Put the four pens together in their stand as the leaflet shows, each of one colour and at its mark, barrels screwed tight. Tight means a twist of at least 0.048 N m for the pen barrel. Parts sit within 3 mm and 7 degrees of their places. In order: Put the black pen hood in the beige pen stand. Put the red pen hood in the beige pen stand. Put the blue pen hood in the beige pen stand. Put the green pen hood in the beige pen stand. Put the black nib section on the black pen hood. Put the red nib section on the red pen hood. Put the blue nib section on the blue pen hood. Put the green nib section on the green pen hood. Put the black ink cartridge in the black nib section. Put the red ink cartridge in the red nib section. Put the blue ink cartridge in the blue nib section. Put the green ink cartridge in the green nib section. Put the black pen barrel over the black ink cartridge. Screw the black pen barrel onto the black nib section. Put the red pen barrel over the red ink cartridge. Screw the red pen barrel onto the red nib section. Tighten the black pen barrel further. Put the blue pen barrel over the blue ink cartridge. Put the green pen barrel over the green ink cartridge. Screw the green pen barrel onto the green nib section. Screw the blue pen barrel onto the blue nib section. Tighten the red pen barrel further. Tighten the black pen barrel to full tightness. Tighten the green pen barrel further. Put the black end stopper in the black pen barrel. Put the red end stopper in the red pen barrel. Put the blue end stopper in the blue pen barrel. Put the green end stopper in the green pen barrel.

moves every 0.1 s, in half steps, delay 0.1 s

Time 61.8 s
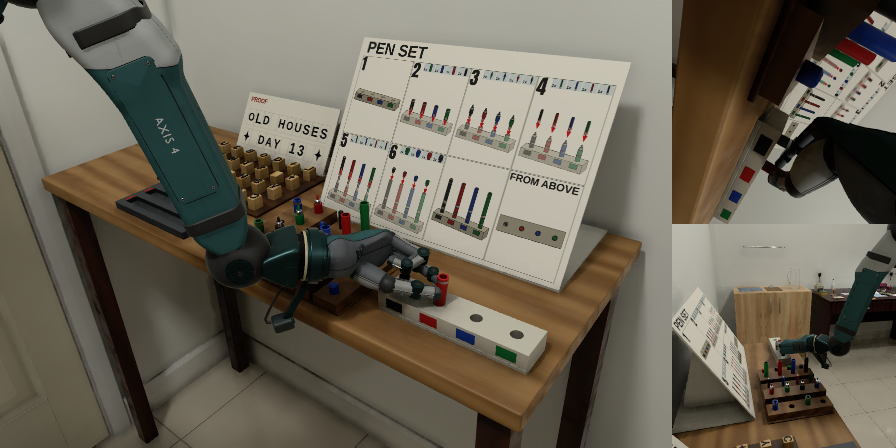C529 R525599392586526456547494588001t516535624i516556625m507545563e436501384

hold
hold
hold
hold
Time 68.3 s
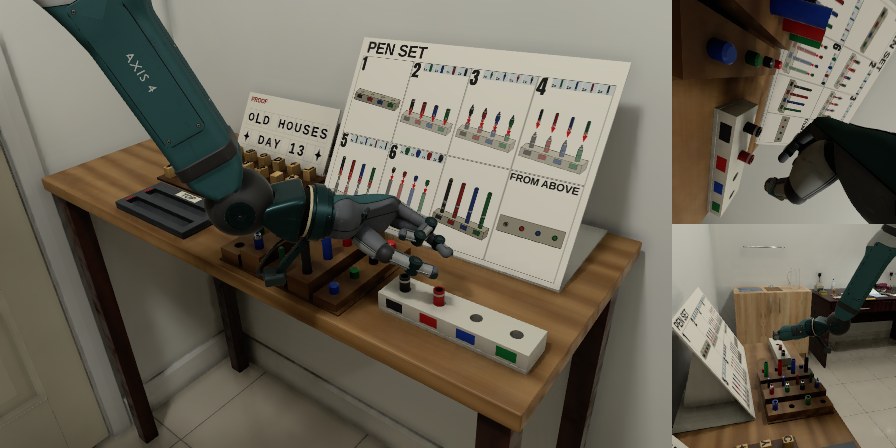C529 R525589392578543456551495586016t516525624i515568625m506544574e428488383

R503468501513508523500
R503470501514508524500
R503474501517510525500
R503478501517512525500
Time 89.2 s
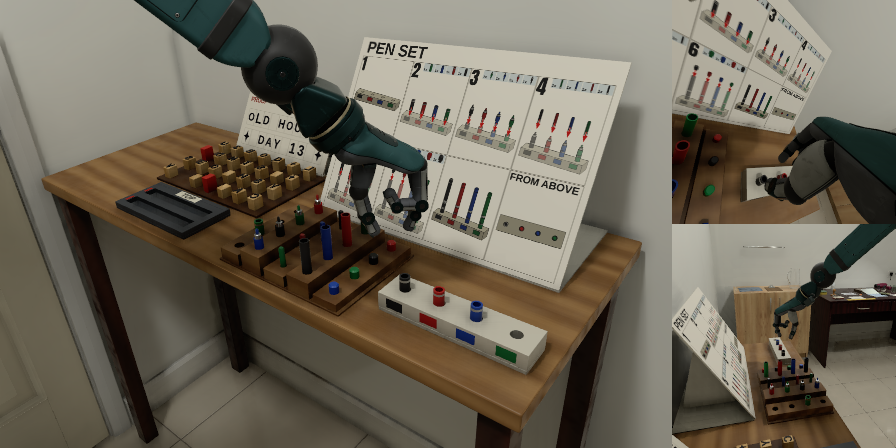C529 R511583403501600500598499519016t515525624i515568625m507544574e417476381

R418498573501484502500
R420500574501482502500
R422502573501482502500
R420504574501480502500
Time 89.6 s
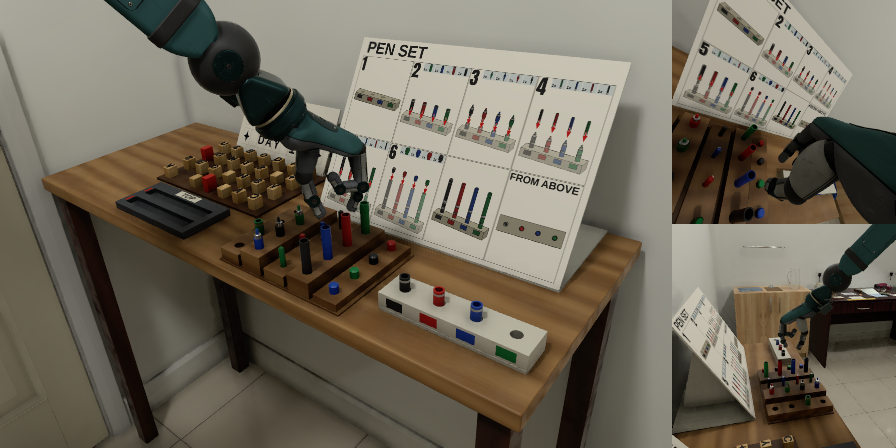C529 R494583418501600500595499531016t515525624i515568625m507544574e408470385

R418502573500480500500
R420500572500480500500
R423498571501480502500
R430508565499482503500
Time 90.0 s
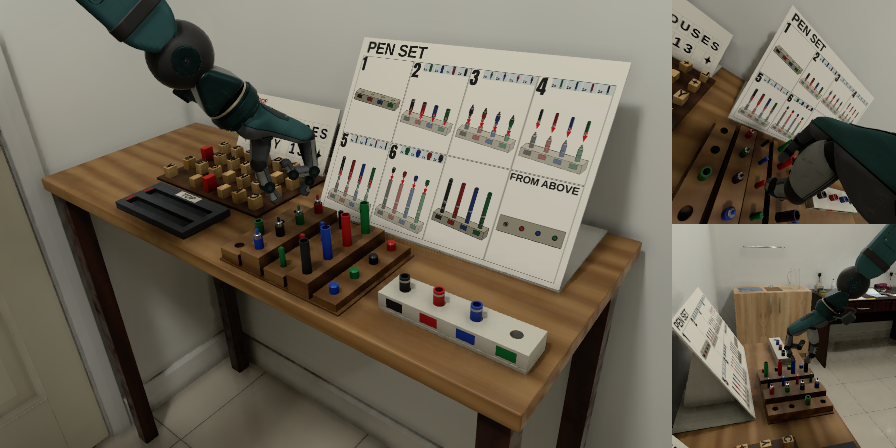C529 R476583433501600500589499546016t516525624i515568625m507544574e398466389

R438522555501484502500
R455538540500488500500
R468548526500492500500
R483546515
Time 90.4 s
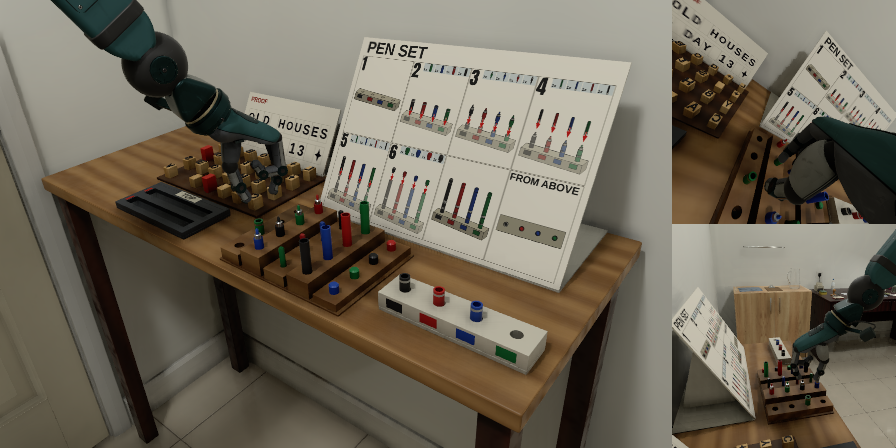C529 R467588441500600500584500554016t515525624i515568625m507544574e397466393

R493536508
R497524504
R499514503500500500500
R498510501
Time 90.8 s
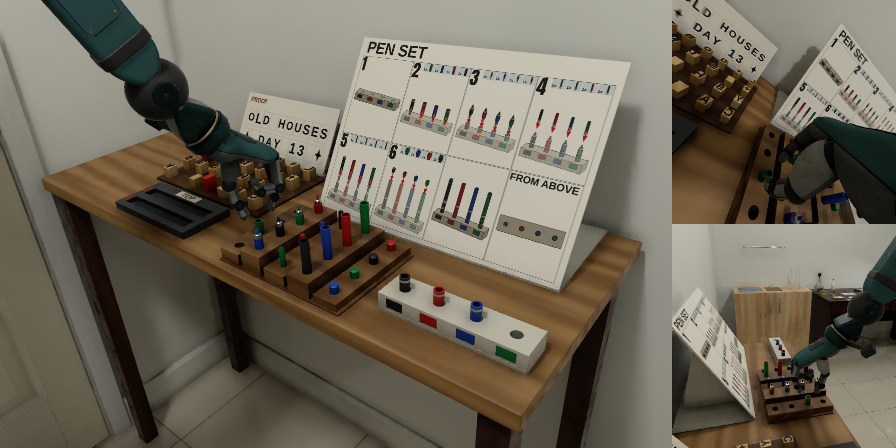C529 R465595442500600500584500554016t515525624i515568625m507544574e401469396

R498508501
hold
R500502500
hold
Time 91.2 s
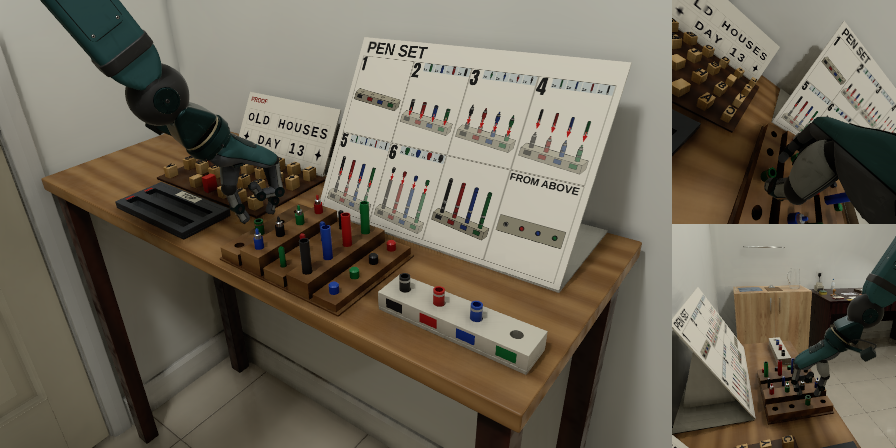C529 R465596442500600500584500555016t515525624i515568625m507544574e402470397

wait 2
R500504500t500502500i500498500
R497506499t500506499i501494499m500500498
R497510499t500502500i500498500m499500500
R500512500t500506499i500494499m500500499
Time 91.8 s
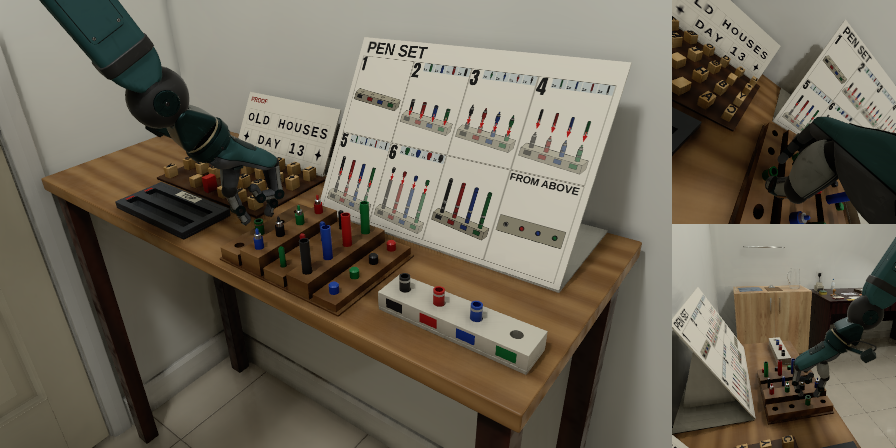C529 R465597442500600500584500555011t516528624i516565625m507544573e403470397

R500512500t499499501i499502501m500500501
R499512498
R499512498
R500510500t500499500i500501500
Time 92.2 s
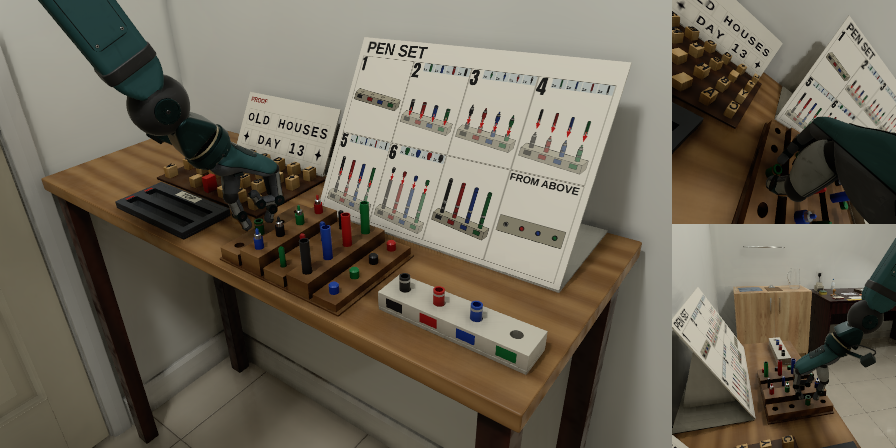C529 R465600442500600500584500555012t515528625i515566626m506544574e404472398

R500506500
hold
hold
Rt500506500i500494500
hold
